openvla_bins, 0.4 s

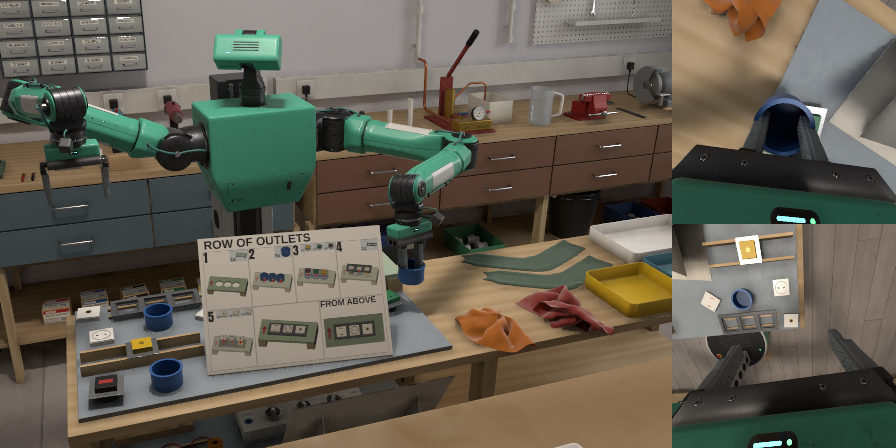R -576 -64 1633, 0 92 39, -91 16 -37, 110. L 191 113 1845, 8 96 26, -82 21 -53, 37. Base. Camera 942, 0 -92 -39

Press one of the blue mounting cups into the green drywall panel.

128 128 128 128 128 128 255 70 96 180 128 128 128 93 128 128 128
